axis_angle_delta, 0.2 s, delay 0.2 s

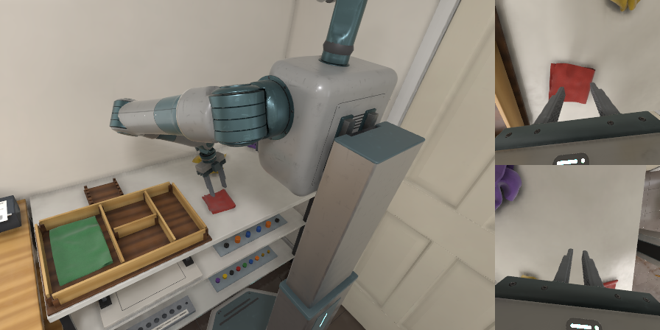R 579 -326 121, -22 13 -97, -91 33 26, 22. L 471 -5 55, -17 -23 -96, 18 -96 20, 62. Base. Camera -319 550 855, 62 -56 -56, -60 -79 12

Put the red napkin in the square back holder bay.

right position: 0.0 0.0 0.0
left position: -1.7 -2.1 -1.1; rotation: 0.51 -0.50 -0.70 18.2; gripper: 6.6
base: 0.0 0.0 0.0
